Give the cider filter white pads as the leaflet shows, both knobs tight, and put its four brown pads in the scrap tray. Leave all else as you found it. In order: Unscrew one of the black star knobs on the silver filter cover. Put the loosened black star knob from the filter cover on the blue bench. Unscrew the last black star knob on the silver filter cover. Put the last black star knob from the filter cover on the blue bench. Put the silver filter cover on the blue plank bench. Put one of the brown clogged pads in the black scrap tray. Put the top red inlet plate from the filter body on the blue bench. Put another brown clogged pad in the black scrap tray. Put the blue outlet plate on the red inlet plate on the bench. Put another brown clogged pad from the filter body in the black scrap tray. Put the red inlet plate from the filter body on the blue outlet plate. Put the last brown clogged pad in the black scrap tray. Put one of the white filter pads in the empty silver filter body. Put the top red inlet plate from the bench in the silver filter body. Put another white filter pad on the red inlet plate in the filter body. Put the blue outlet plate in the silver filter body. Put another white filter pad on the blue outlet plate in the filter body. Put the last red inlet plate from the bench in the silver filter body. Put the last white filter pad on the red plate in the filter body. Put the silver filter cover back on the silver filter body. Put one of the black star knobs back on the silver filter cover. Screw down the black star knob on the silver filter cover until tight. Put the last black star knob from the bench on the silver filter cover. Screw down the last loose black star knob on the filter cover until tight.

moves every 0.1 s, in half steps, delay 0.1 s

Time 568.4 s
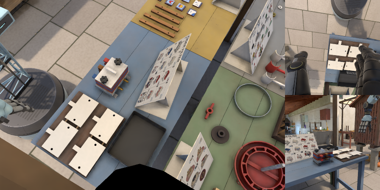C566 R368732318500600500545500589152t500408676i530590678m500590678r470590678e299593379

hold
B505500500
B518500500
B534500500
B543500500
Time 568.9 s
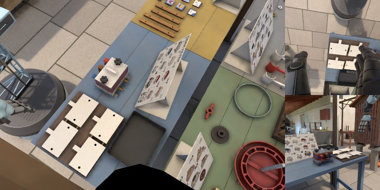C566 R374732316500600500545500589152t500408676i530590678m500590678r470590678e304593376

B540500500
B526500500
hold
hold
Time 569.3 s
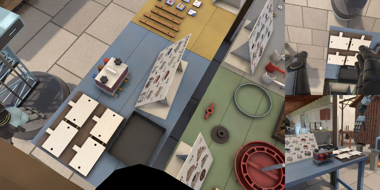C566 R385733310500600500545500589152t500408676i530590678m500590678r470590678e315593371

hold
hold
R518506519500532500500t500501500i500499500m500499500r500499500
R530512540500564500500t500504500i500495500m500495500r500495500
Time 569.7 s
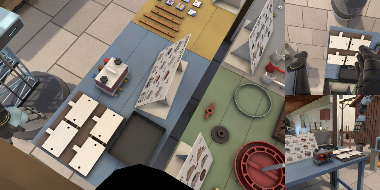C566 R385733311500600500551500586152t500408676i530590678m500590678r470590678e316593372

R542516552500580500500t500508500i500492500m500492500r500492500
R541518551500580500500t500510500i500490500m500490500r500490500
R537518549500580500500t500510499i500490499m500490499r500490499
R541516551500580500500t500509499i500490499m500490499r500490499
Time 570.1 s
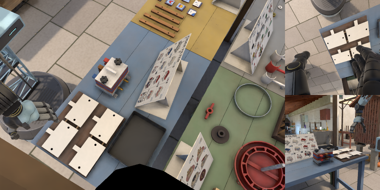C566 R393736322500600500589500545137t500418676i530578679m500578679r470578679e324593377

R542516552500580500500t500507500i500490500m500490500r500490500
R541516549500580500500t500506500i500490500m500490500r500490500
R540516548500580500500t500507500i500489500m500489500r500489500
R540516548500580500500t500507500i500488500m500488500r500488500
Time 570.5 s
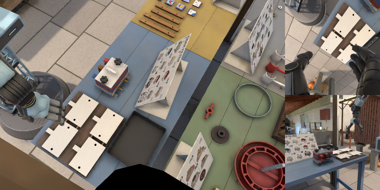C566 R401740332500600500599500490117t500426676i530566678m500566678r470566678e332593382

R541516551500580500500t500508499i500488500m500488500r500488500
R541518551500582500500t500508499i500488500m500488500r500488500
R542518552500582500500t500509500i500488500m500488500r500488500
R541516551500582500500t500509500i500488500m500488500r500488500
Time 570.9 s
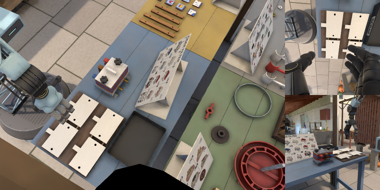C566 R410743342499600500578501437094t500435676i530552678m500552678r470552678e340594388

R541514551499582497500t500510500i500488500m500488500r500488500
R541516551499582497500t500511500i500488500m500488500r500488500
R541518551500582500500t500511500i500495500m500495500r500495500
R542518552500584500500t500511500i500495500m500495500r500495500
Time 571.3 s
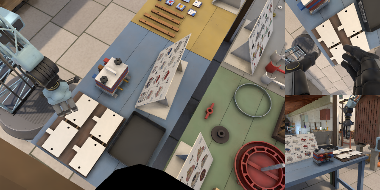C566 R418747353500600500531500405070t500446676i530539678m500539678r470539678e348596395

R542516552500584500500t500511500
R542516554500584500500t500512500
R543518555500586500500t500503500i500498500m500498500r500498500
R546520554498588499500i500499500m500499500r500499500
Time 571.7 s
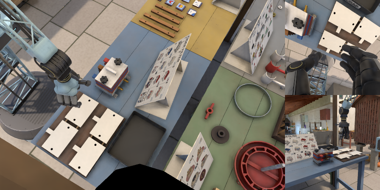C566 R427750363499600501471500404056t500457676i530537678m500537678r470537678e357599404

R547520556498588499500t500502500
R545520555500588500500t500502500
R545518555500590500500t500510498i500496499m500496499r500496499e539520550
R543518555500590500500t500501500i500501500m500501500r500501500
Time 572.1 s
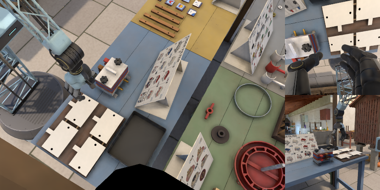C566 R436754374499600500420500439054t500459676i530536678m500536678r470536678e366603415

R543518555498590499500t500501500i500501500m500501500r500501500
R543520555498590499500t500500501
R545518555498590499500
R545518555501590498500t500501500
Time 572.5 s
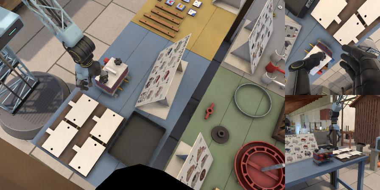C566 R445758385500600500400500499052t500461676i530536678m500536678r470536678e374608428

R544518553501586498500
R534516542500570500500e529534568
R525512531500552500500e526538575
R515508520500534500500e521534571
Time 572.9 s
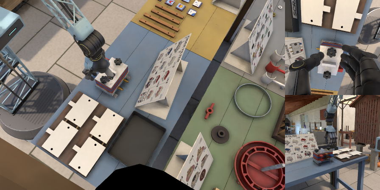C566 R453761394500600500412500548052t500461676i530536678m500536678r470536678e380616442

R508502510e511520544
hold
R498500499
R498500499500500500500
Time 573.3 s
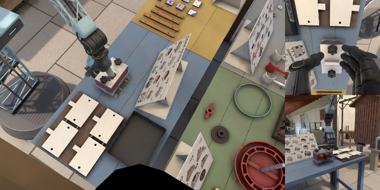C566 R454761396500600500416500554052t500461676i530536678m500536678r470536678e381618448

hold
R500502500
R499518497500498500500e511514509
R500538500500496500500e522530519
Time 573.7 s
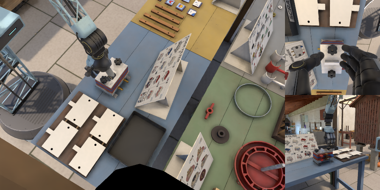C566 R454762396500600500416500554052t500461676i530536678m500536678r470536678e382619448

R500546500e527538528
R500542500e524538529
R498532499e520528520
R498526499
